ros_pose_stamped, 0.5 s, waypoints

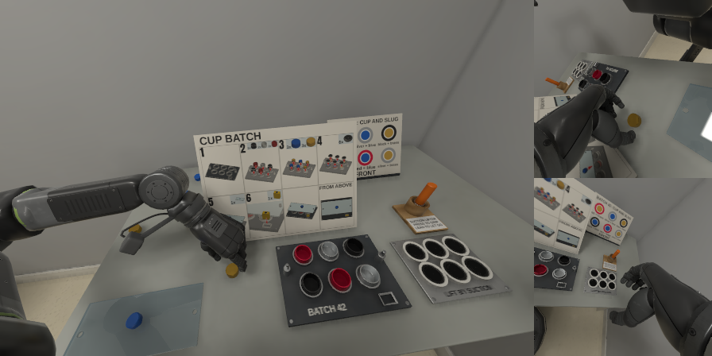R 299 -302 303, 0 0 -100, 100 0 0, 60, tips 15 10 124, 21 85 126, 4 85 125, -12 85 122, -27 83 111. L 304 184 49, 0 0 -100, 11 99 0, 33, tips 15 -14 124, 15 -80 125, 6 -44 75, -10 -40 66, -21 -39 59. Base. Camera 154 26 463, 72 25 -65, 29 -96 -5
right_pose: {position: {x: 0.2989, y: -0.3023, z: 0.3035}, orientation: {x: -0.707, y: -0.707, z: 0.000, w: 0.001}}
right_gripper: {position: 0.0604}
right_thumb: {thumb_x: 0.0151, thumb_y: 0.0095, thumb_z: 0.1243}
right_index: {index_x: 0.0209, index_y: 0.0849, index_z: 0.1255}
right_middle: {middle_x: 0.0041, middle_y: 0.0849, middle_z: 0.1254}
right_ring: {ring_x: -0.0124, ring_y: 0.0849, ring_z: 0.1217}
right_little: {little_x: -0.0266, little_y: 0.0832, little_z: 0.1108}
left_pose: {position: {x: 0.3036, y: 0.1837, z: 0.0493}, orientation: {x: 0.054, y: 0.999, z: -0.002, w: 0.002}}
left_gripper: {position: 0.0332}
left_thumb: {thumb_x: 0.0151, thumb_y: -0.0138, thumb_z: 0.1244}
left_index: {index_x: 0.0152, index_y: -0.0804, index_z: 0.1254}
left_middle: {middle_x: 0.0062, middle_y: -0.0436, middle_z: 0.0746}
left_ring: {ring_x: -0.0100, ring_y: -0.0398, ring_z: 0.0663}
left_little: {little_x: -0.0209, little_y: -0.0394, little_z: 0.0591}
base: {forward: 0.0000, left: 0.0000, turn_left: 0.000}

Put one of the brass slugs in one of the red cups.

right_gripper: {position: 0.0603}
right_thumb: {thumb_x: 0.0152, thumb_y: 0.0092, thumb_z: 0.1243}
right_index: {index_x: 0.0210, index_y: 0.0845, index_z: 0.1255}
right_middle: {middle_x: 0.0041, middle_y: 0.0851, middle_z: 0.1254}
right_ring: {ring_x: -0.0124, ring_y: 0.0853, ring_z: 0.1217}
right_little: {little_x: -0.0276, little_y: 0.0866, little_z: 0.1087}
left_pose: {position: {x: 0.3019, y: 0.1827, z: 0.0369}, orientation: {x: 0.054, y: 0.999, z: -0.001, w: 0.001}}
left_gripper: {position: 0.0259}
left_thumb: {thumb_x: 0.0151, thumb_y: -0.0188, thumb_z: 0.1244}
left_index: {index_x: 0.0152, index_y: -0.0755, index_z: 0.1254}
left_middle: {middle_x: 0.0062, middle_y: -0.0436, middle_z: 0.0749}
left_ring: {ring_x: -0.0101, ring_y: -0.0397, ring_z: 0.0662}
left_little: {little_x: -0.0213, little_y: -0.0393, little_z: 0.0586}
base: {forward: 0.0001, left: 0.0001, turn_left: 0.000}
